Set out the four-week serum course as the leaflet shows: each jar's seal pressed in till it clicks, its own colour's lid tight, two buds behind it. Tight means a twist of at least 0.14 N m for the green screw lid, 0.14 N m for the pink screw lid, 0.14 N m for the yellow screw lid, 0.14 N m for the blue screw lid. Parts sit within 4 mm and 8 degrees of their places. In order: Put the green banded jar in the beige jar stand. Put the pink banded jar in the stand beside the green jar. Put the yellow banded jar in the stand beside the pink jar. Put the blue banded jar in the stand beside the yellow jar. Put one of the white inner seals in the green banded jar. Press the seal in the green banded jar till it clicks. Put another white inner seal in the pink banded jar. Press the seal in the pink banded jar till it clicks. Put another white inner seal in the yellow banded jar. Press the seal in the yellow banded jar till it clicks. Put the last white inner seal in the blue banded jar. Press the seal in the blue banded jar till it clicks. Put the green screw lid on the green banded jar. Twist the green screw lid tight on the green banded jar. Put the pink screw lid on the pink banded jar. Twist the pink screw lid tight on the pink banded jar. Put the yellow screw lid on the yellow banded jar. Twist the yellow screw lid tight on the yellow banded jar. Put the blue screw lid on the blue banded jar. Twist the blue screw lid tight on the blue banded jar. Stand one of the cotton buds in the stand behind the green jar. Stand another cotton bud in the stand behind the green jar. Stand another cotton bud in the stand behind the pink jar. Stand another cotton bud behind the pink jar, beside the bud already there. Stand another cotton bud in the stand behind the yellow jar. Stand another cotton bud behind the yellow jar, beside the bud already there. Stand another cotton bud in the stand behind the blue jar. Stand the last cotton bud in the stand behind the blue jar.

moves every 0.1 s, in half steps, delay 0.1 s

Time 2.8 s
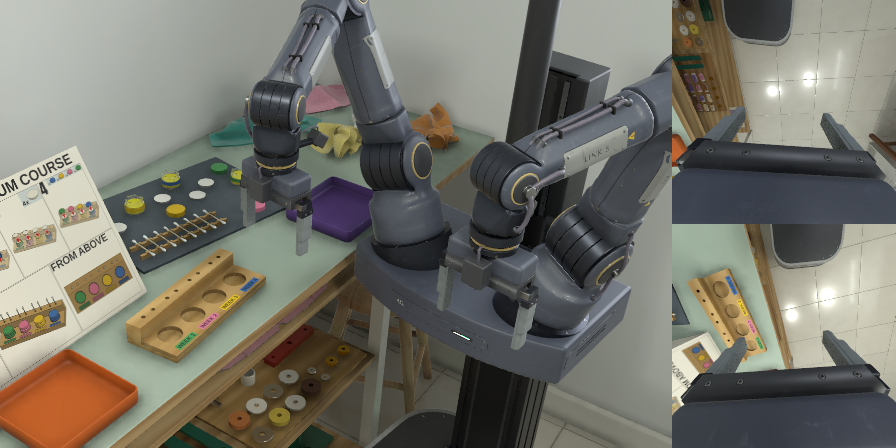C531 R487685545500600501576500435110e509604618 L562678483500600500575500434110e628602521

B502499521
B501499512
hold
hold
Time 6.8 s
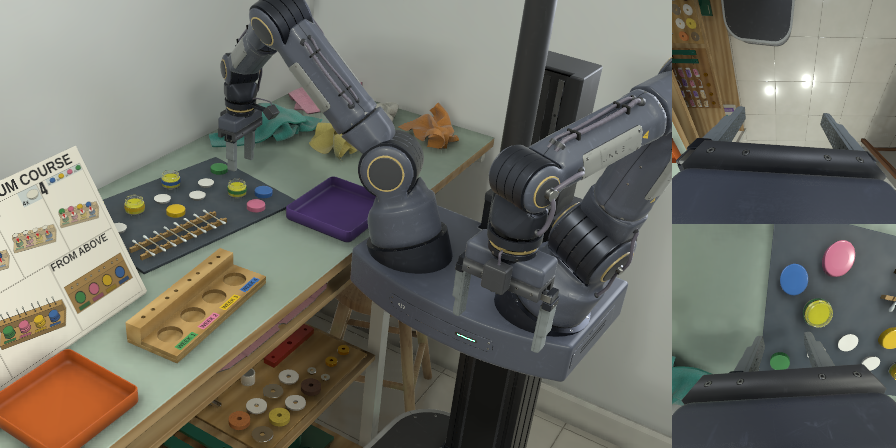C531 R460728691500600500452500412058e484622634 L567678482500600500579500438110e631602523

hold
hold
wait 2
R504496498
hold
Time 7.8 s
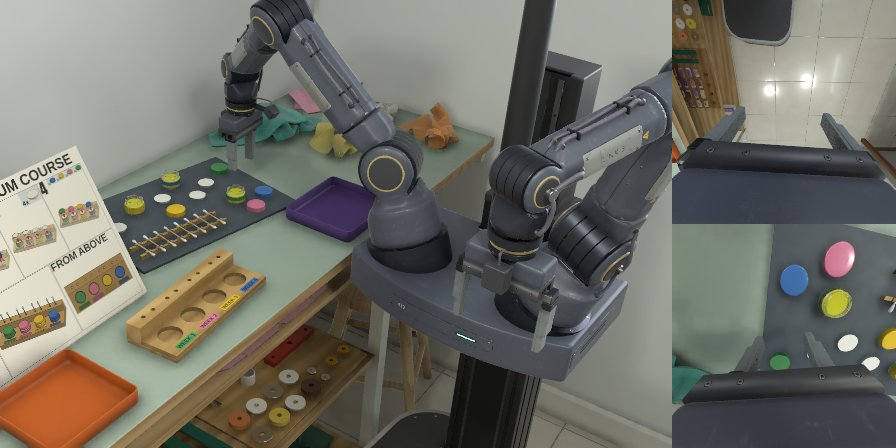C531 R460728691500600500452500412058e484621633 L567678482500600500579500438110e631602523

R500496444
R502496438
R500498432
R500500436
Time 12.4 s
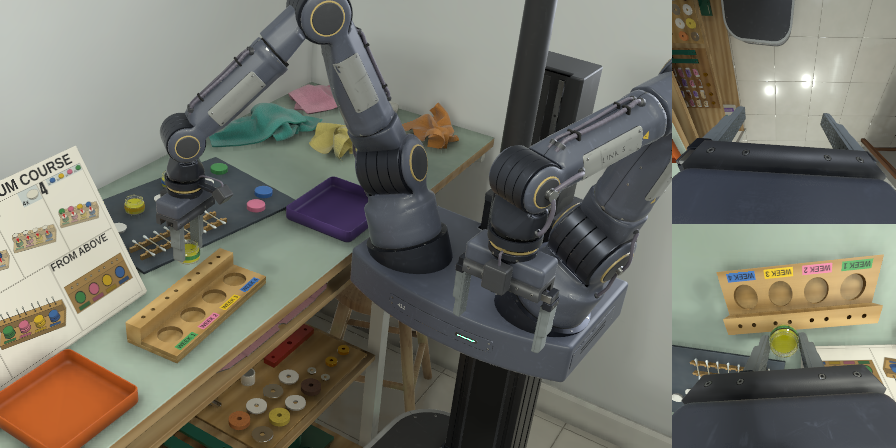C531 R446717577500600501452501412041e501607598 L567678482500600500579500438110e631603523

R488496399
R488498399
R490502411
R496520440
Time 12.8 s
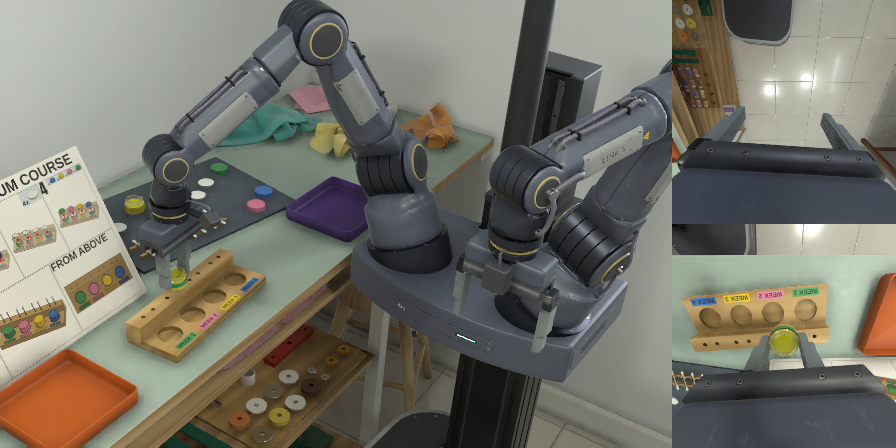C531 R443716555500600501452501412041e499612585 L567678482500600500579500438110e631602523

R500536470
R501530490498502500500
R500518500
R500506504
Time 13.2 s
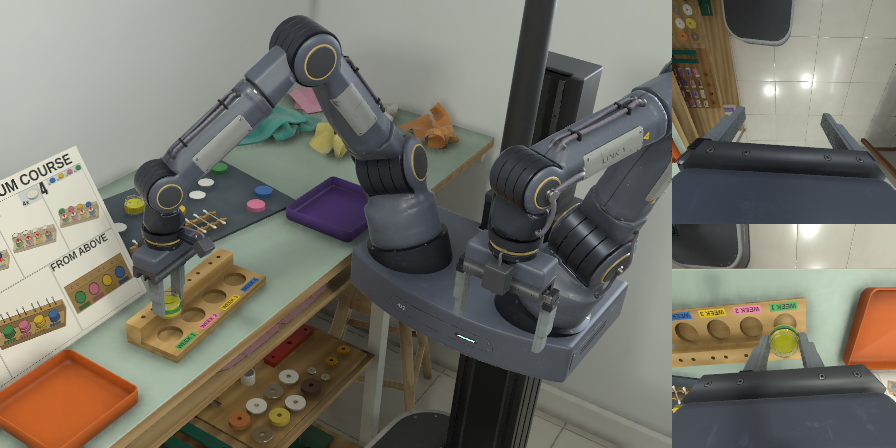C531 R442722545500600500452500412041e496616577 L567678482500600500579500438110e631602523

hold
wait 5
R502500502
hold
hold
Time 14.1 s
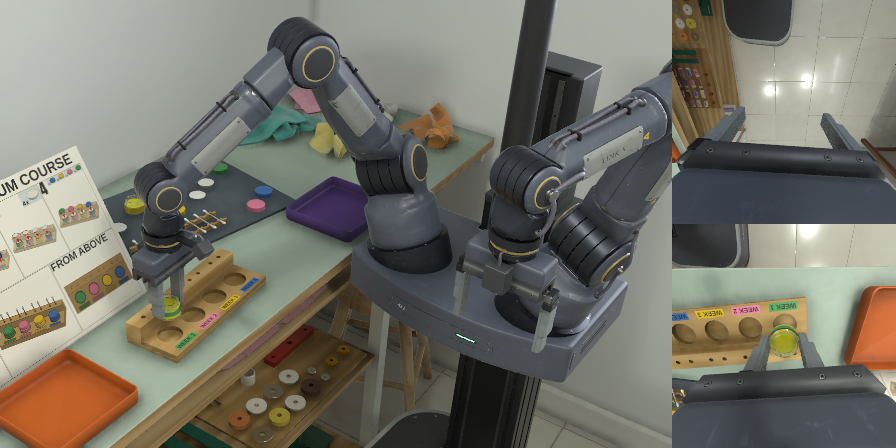C531 R442723546501600500451500413041e496617577 L567678482500600500579500438110e631602523

hold
R500514500500498500500
R500532498
R500538500
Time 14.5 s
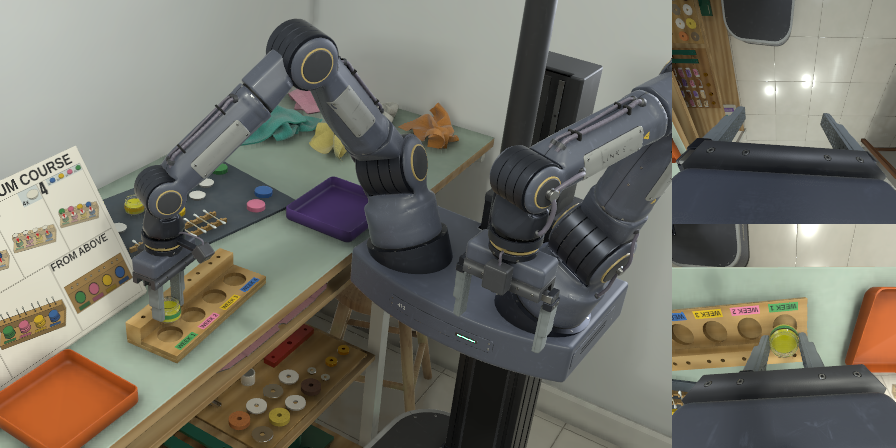C531 R442726546501600500452500412041e495617577 L567678482500600500579500438110e631602523

R502536502
R502532500
R500528500
R498520500
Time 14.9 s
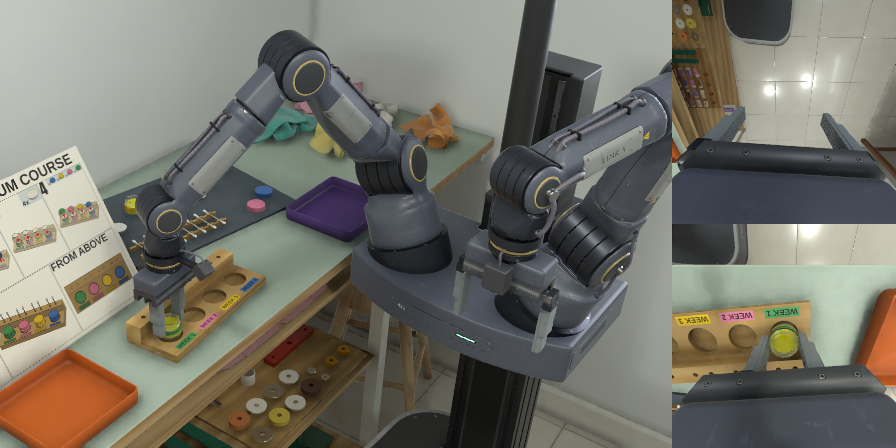C531 R442734545501600500452501412041e492622573 L567678482500600500579500438110e631602523

R498510500
hold
hold
R500500502500500500515
R500500502500500500509
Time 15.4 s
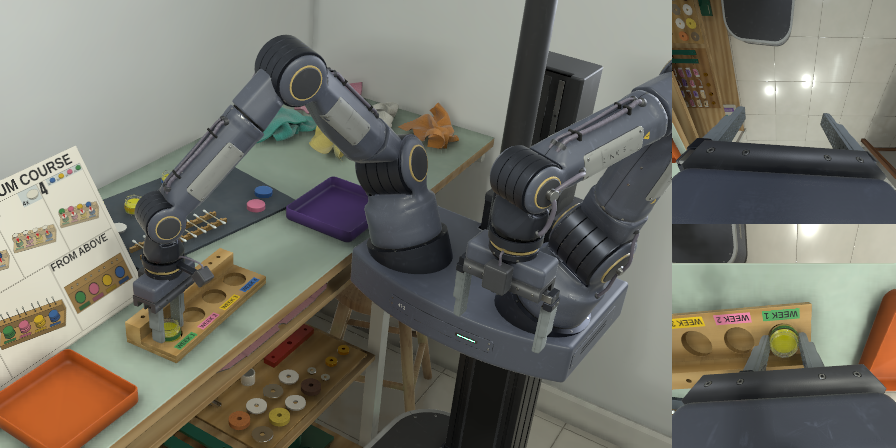C531 R442736545501600500452500412041e491623573 L567678482500600500579500438110e631602523

hold
hold
R502484502
R500462504
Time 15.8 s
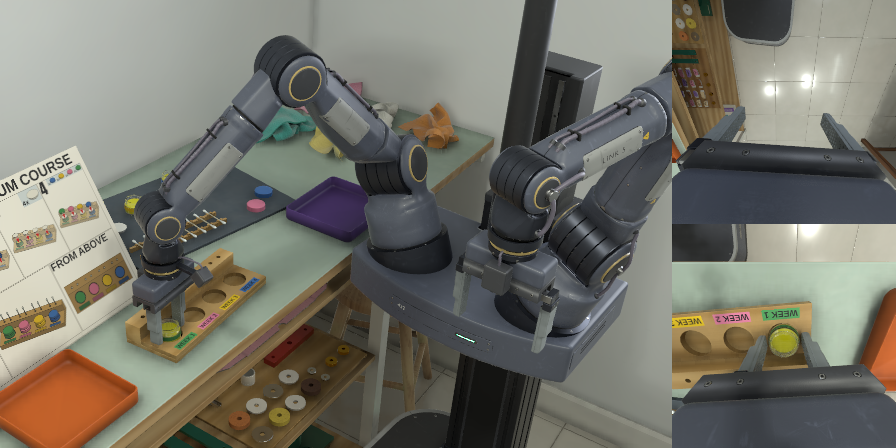C531 R442736545501600500452501412050e491623573 L567678482500600500579500438110e631603523

R496450526500500502508
R490456565
R488470597500500500500
R487482611
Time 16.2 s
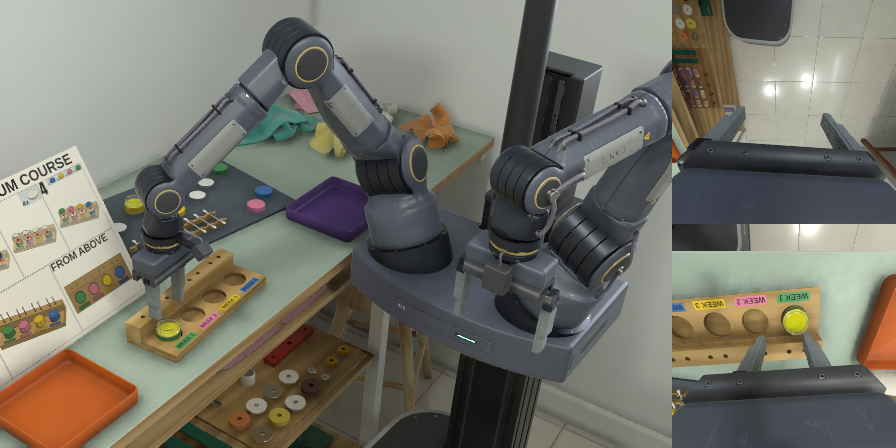C531 R440726554500600500452500412058e494618579 L567678482500600500579500438110e631602523

R487490613
R485494613
R487494611
R489492610
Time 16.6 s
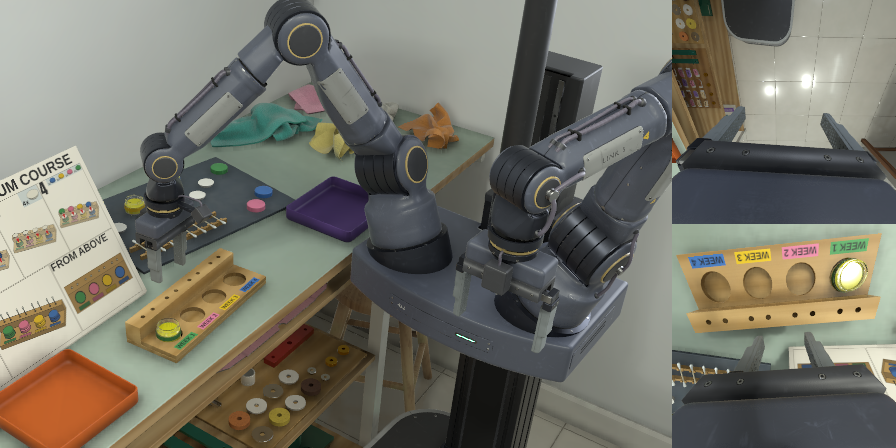C531 R437724582500600500452500412058e493613596 L567678482500600500579500438110e631602523

R487492609
R479492609
R467492602
R455494603
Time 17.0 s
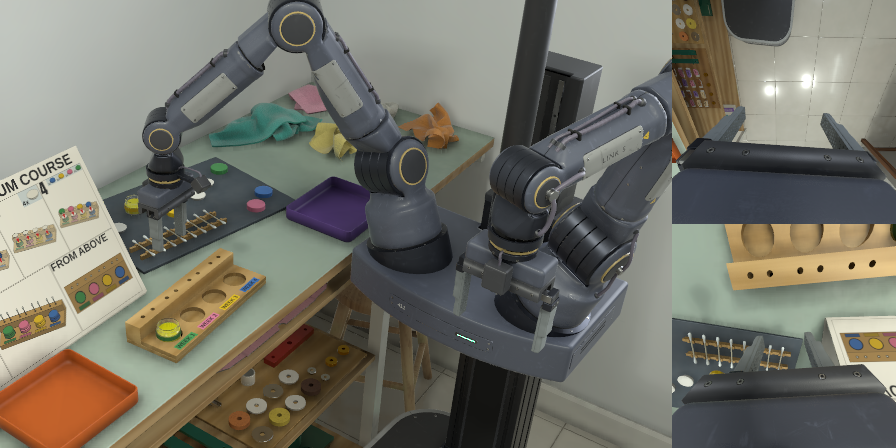C531 R432723605500600500452500412058e491612605 L567678482500600500579500438110e631602523

R444494597
R430494586
R419492577
R411492571
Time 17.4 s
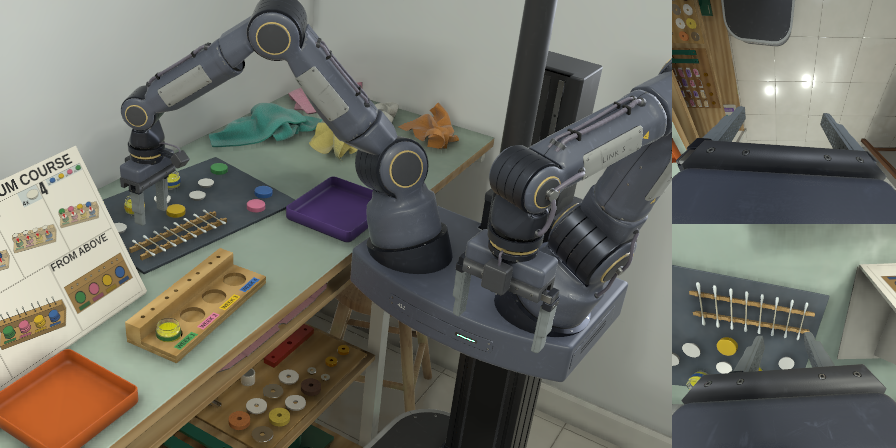C531 R420722622501600500452500412058e484617609 L567678482500600500579500438110e631602523

R410494566
R410496566
R414496567
R420494565
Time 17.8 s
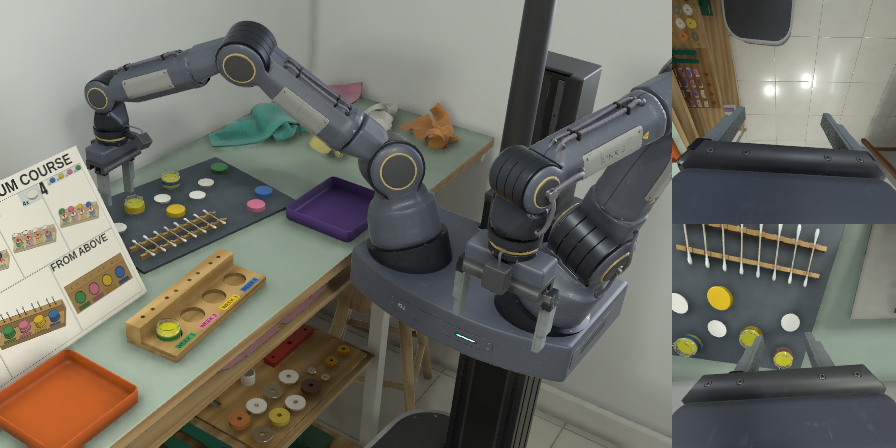C531 R400721637501600500452500412058e470632613 L567678482500600500579500438110e631602523

R436502554
R458524537
R479536521
R492528505
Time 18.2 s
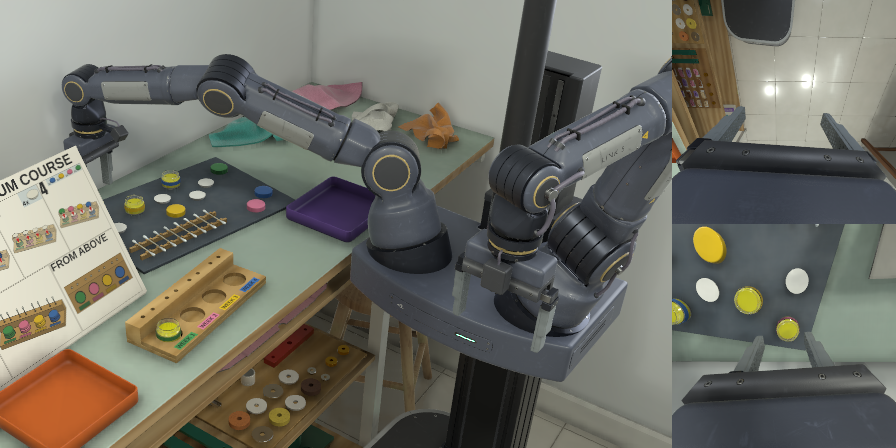C531 R388725648501600500452500412058e461651622 L566678482500600500579500438110e631602523

R500514500
R502506500
hold
hold
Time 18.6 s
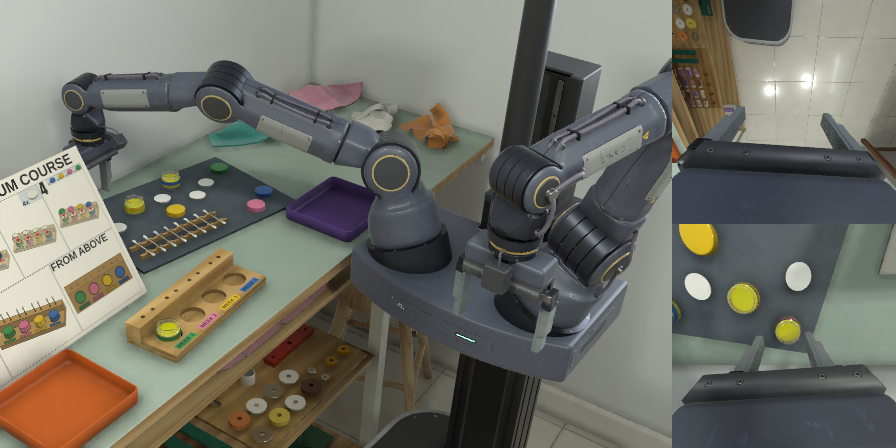C531 R387728648500600500452500412058e460654623 L567678482500600500579500438110e631602523

hold
hold
hold
R504496498
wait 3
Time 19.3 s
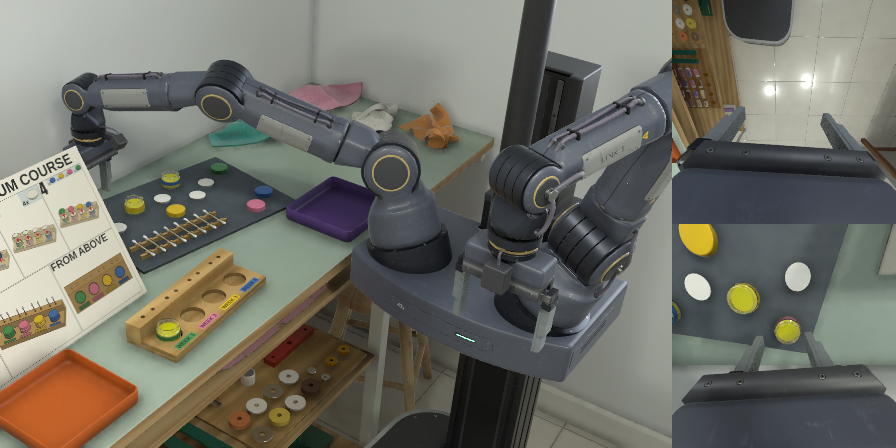C531 R387728648500600500452500412058e460654622 L567678482500600500579500438110e631602523

R500512494
R497528490
R497534492
R500528498
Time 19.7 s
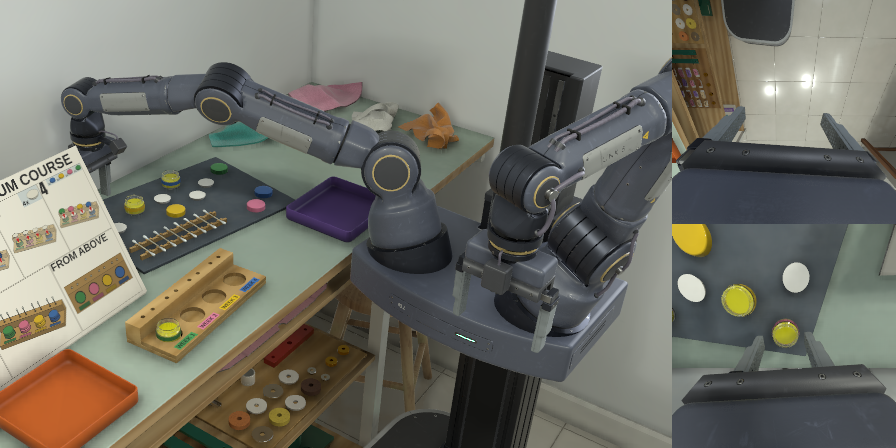C531 R386732646500600500452500412058e459657622 L567678482500600500579500438110e631603523

R502516500
R502506500
hold
hold
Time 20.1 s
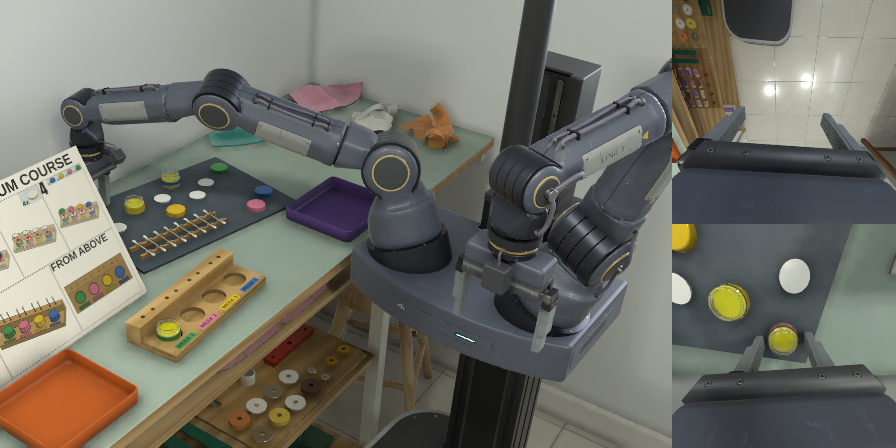C531 R386736646500600500452500412058e458658622 L567678482500600500579500438110e631602523

R504498500500500500473
hold
hold
hold
hold
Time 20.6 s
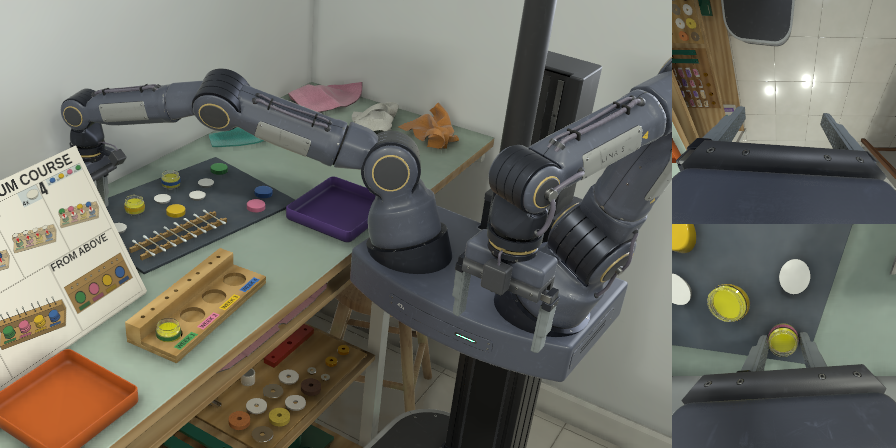C531 R386736646500600500452500412042e458658622 L567678482500600500579500438110e631602523

hold
R502494500
R504472500
R508446497
R527430482
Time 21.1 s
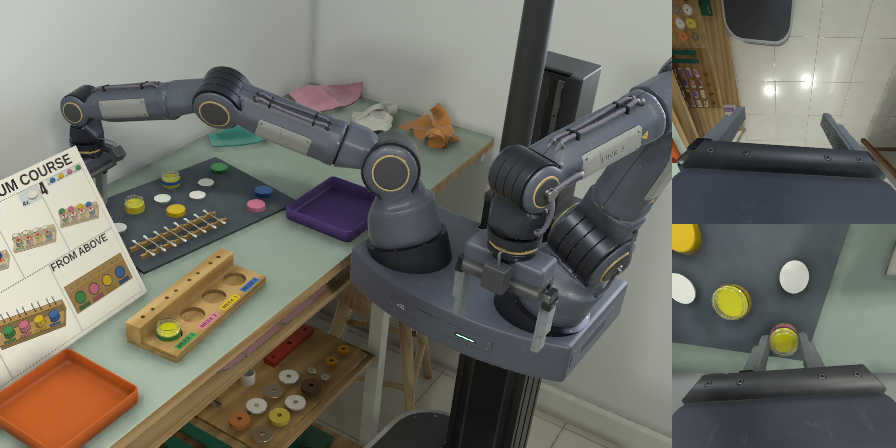C531 R386732646500600500452500412041e459657622 L566678482500600500579500438110e631603523

R546428465
R563440448
R574464443e553408455
R578474441
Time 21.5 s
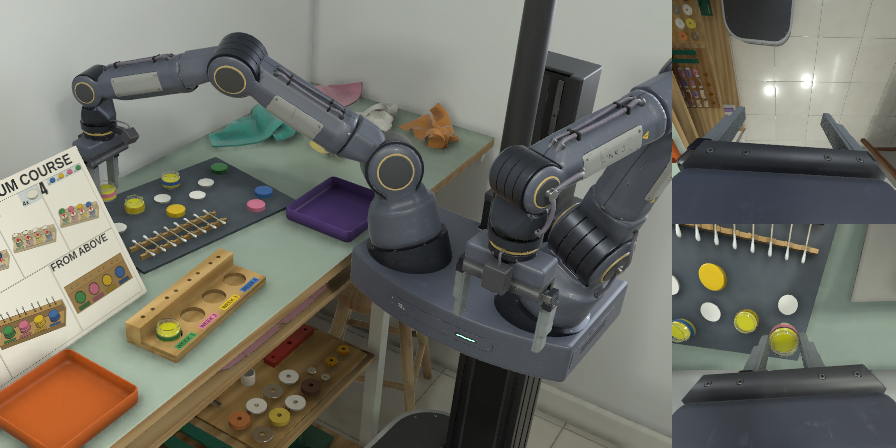C531 R397720637500600500452500412041e466638616 L567678482500600500579500438110e631602523

R582474437
R586472435
R587472431
R581474429
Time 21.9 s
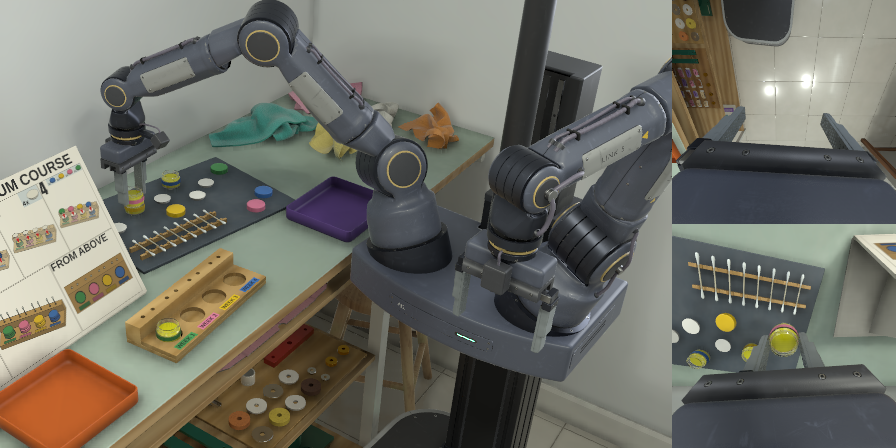C531 R414714623500600500452500412041e480621609 L567678482500600500579500438110e631602523

R577476425
R571482422
R563488420
R558498413
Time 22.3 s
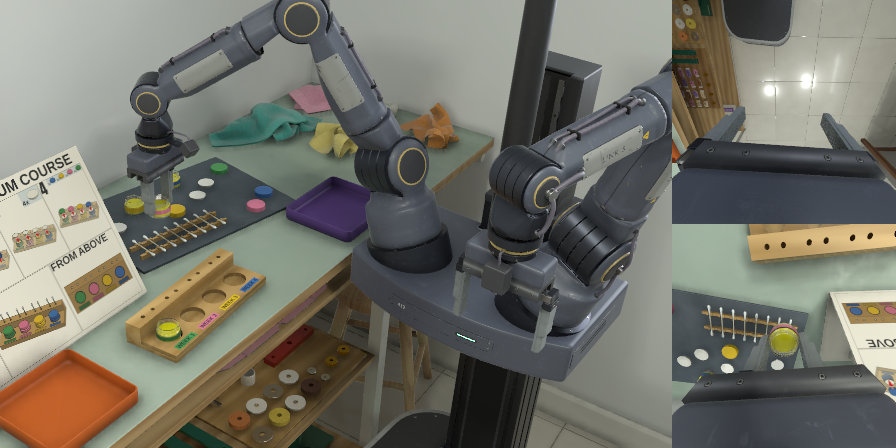C531 R430710607500600500452500412041e494610608 L567678482500600500579500438110e631602523

R554504407
R546508407
R542510404
R542514404
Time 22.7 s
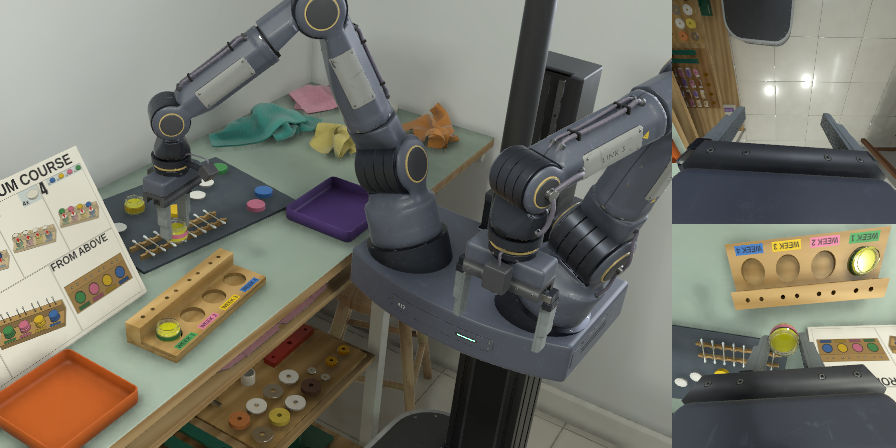C531 R440712586500600500452500412041e500607606 L567678482500600500579500438110e631602523

R542518404
R538524410
R533530420
R522538445
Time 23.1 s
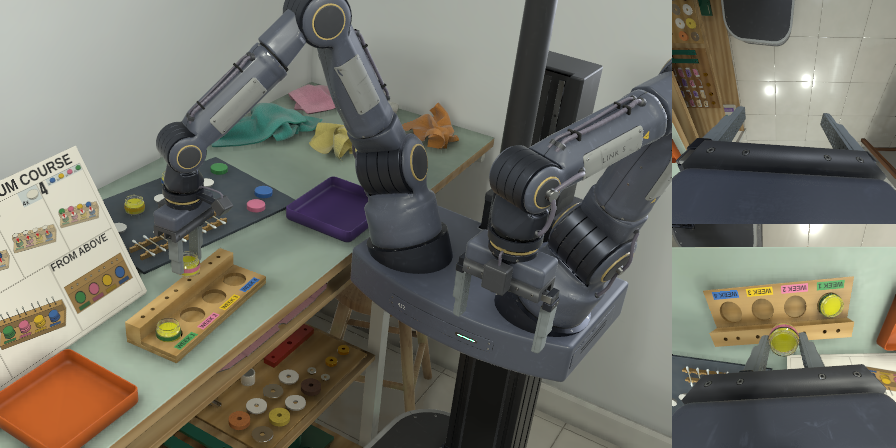C531 R448717566500600501452501412041e501607597 L567678482500600500579500438110e631602523

R508544472
R503532492
R502518498
hold
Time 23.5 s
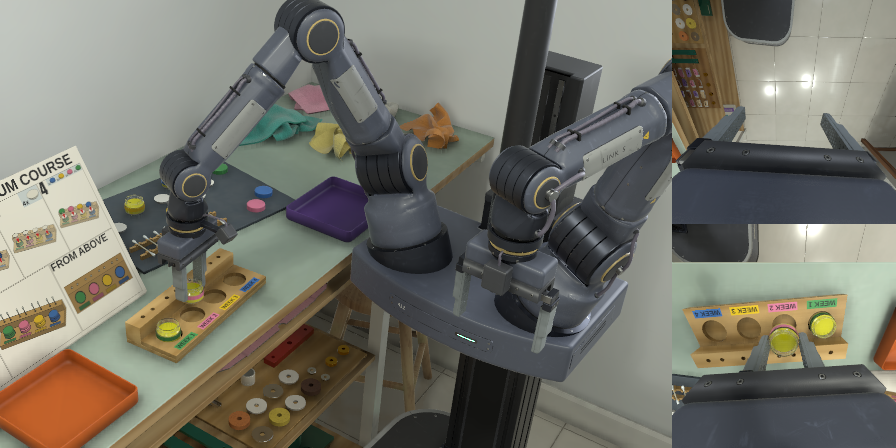C531 R450725560500600500452500412041e498611589 L567678482500600500579500438110e631602523

hold
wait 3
R500500502
hold
hold
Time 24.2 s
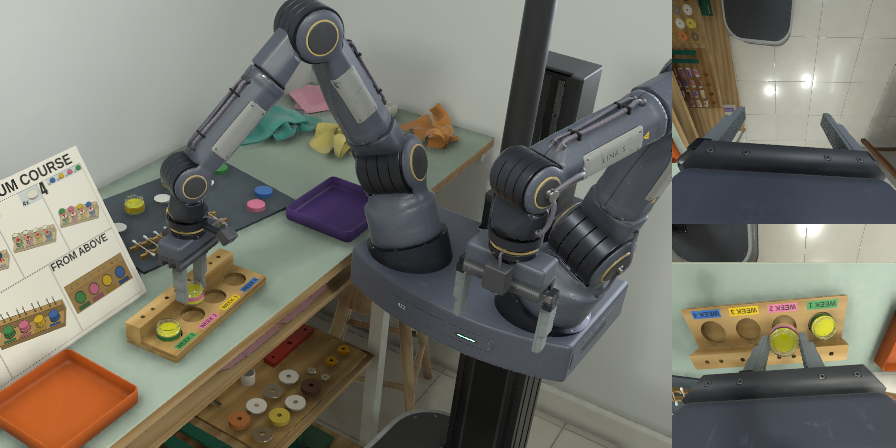C531 R450725560500600500452500412041e497611588 L567678482500600500579500438110e631602523

R502498502
hold
R502500502
R502512498
R502526496
R502532498
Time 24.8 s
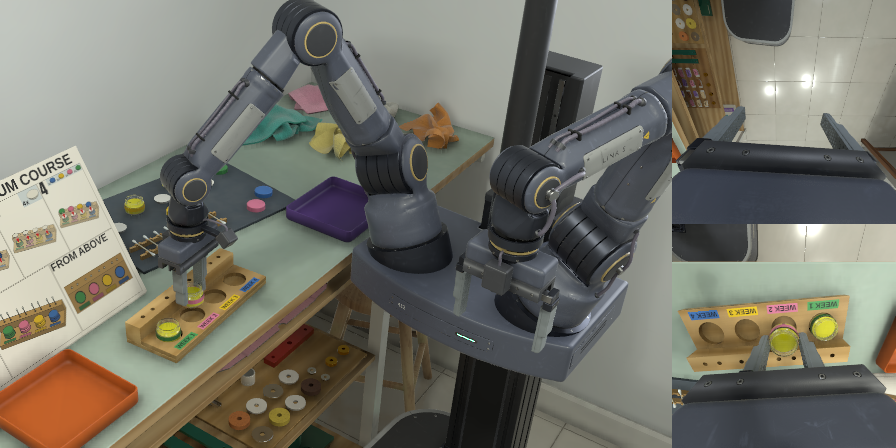C531 R450727560500600500452500412041e497612588 L567678482500600500579500438110e631602523

R502532502
R502528502
R502522502
R500514502
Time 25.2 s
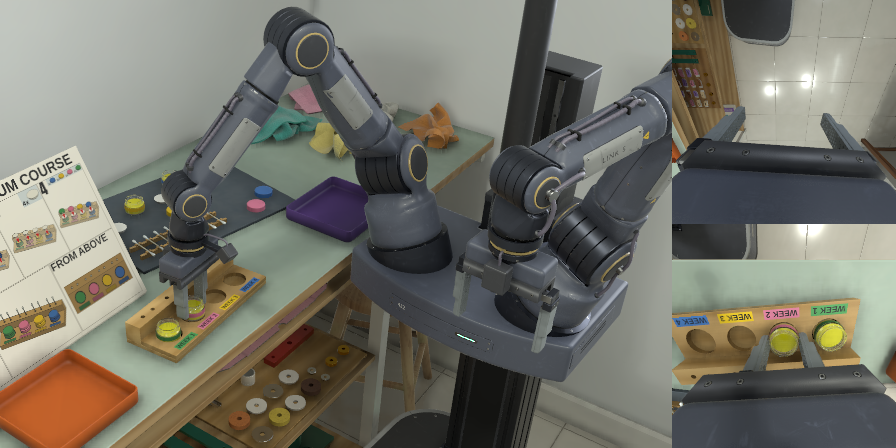C531 R450735560500600500452500412041e493615584 L567678482500600500579500438110e631602523

R500508502
hold
hold
R502500500500500500514
R502500500500500500509
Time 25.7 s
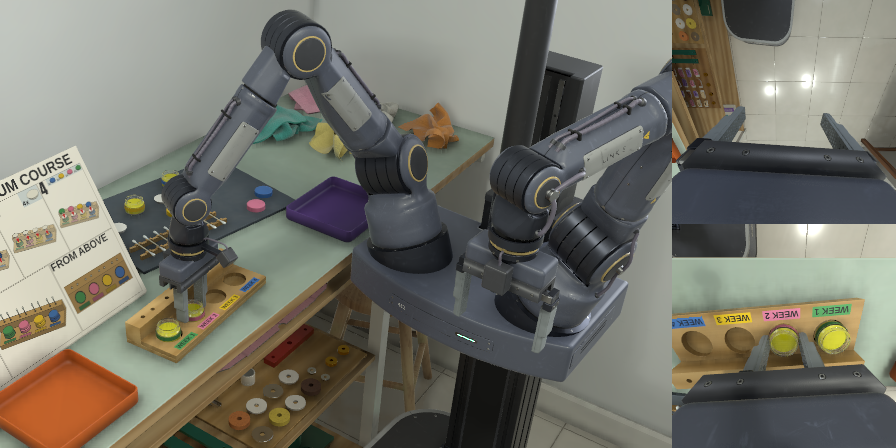C531 R450736560500600500452500412041e493616584 L567678482500600500579500438110e631602523

hold
hold
R500488502
R500466502
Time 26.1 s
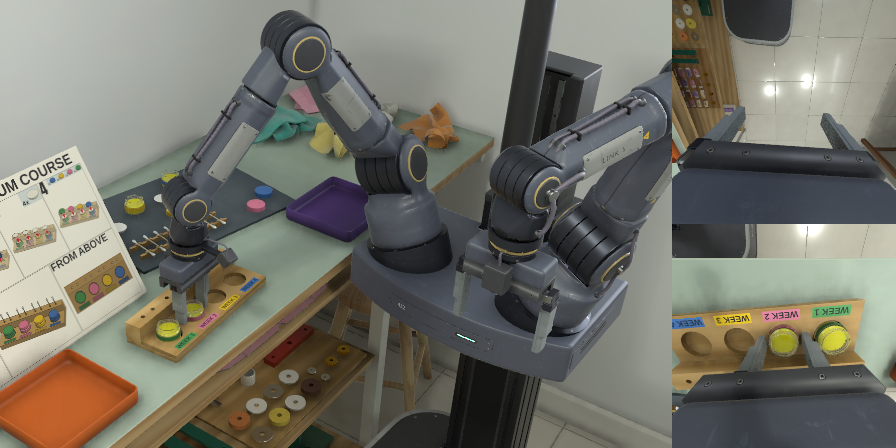C531 R450736560501600500452500412050e493616583 L567678482500600500579500438110e631602523

R491452519500500500508
R479452553
R465464578
R458480592
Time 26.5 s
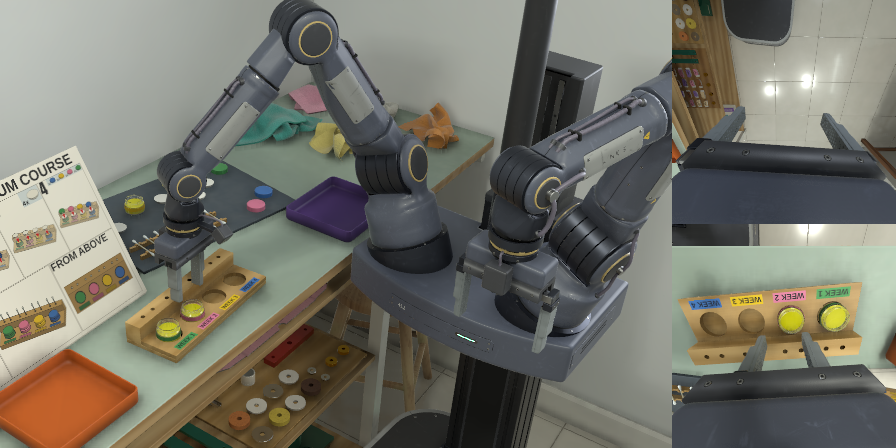C531 R447726567500600500452500412050e495612590 L567678482500600500579500438110e631602523

R454492595
R454494595
R454492595
R454490597
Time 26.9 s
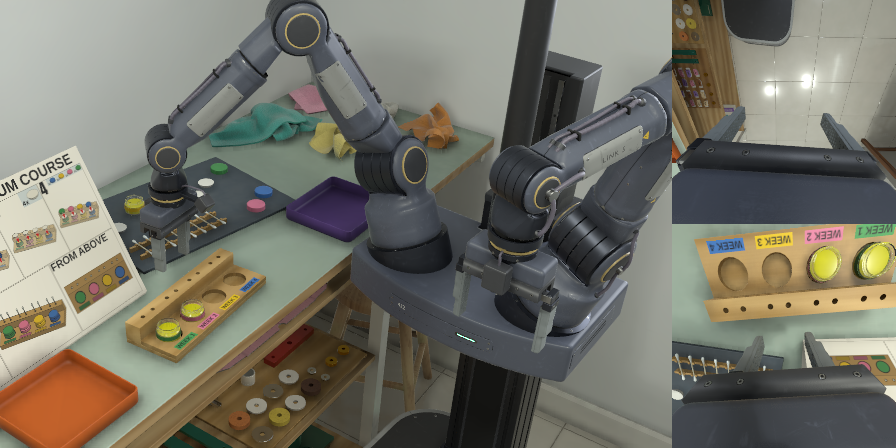C531 R435724590501600500452500412058e491612601 L567678482500600500579500438110e631602523

R454492597
R458494600
R460494596
R458492600
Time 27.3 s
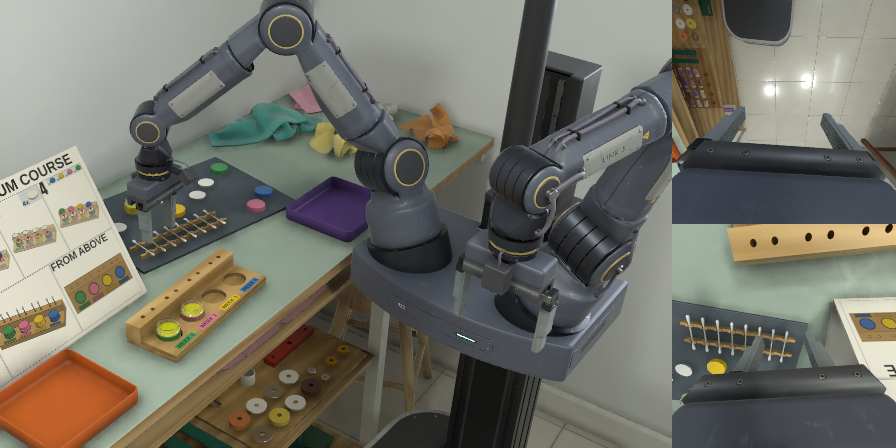C531 R426723611501600500452500412058e487615608 L567678482500600500579500438110e631602523

R456494597
R456496597
R456496595
R456496593
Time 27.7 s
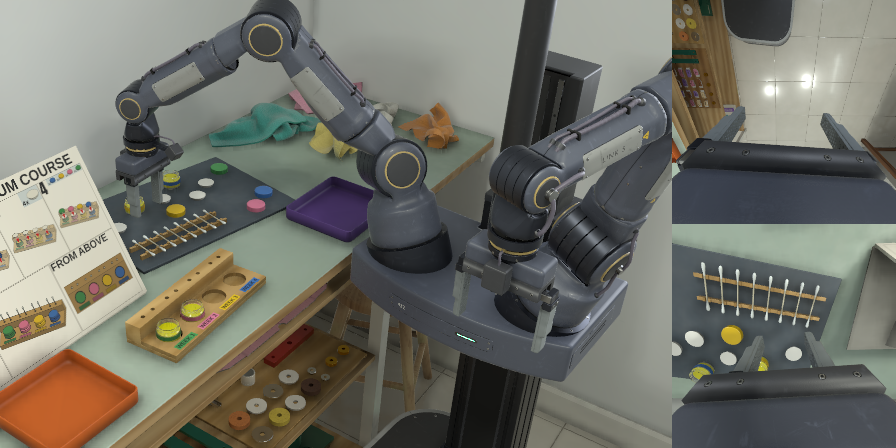C531 R417722630501600500452500412058e481620612 L567678482500600500579500438110e631602523

R456496591
R458498586
R467510570
R485528539
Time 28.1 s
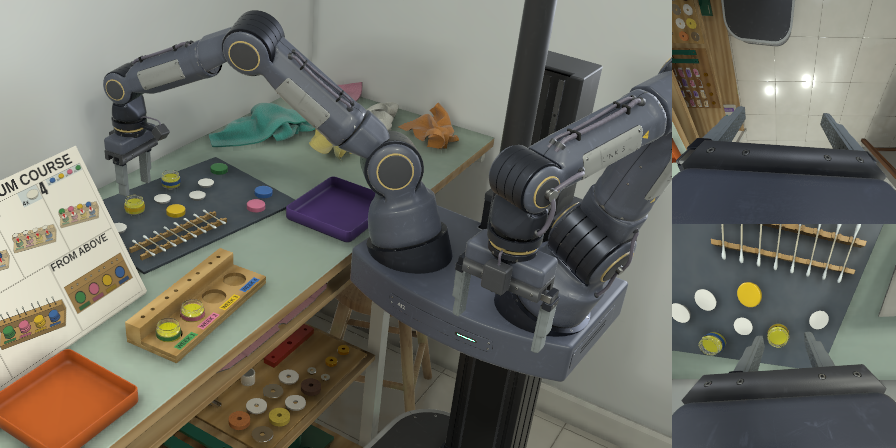C531 R407723651501600500452500412058e471631621 L567678482500600500579500438110e631602523

R495532518
R500522506
R502510502
hold
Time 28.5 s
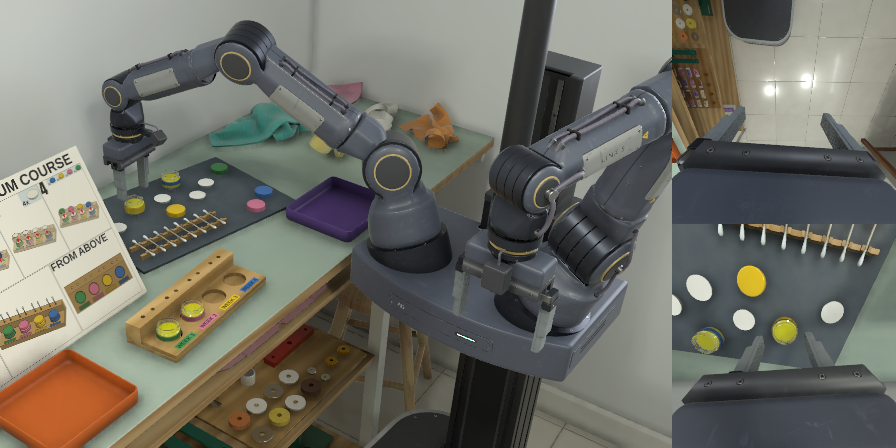C531 R406728653501600500452500412058e469635622 L567678482500600500579500438110e631602523

hold
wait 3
R504498498
hold
hold
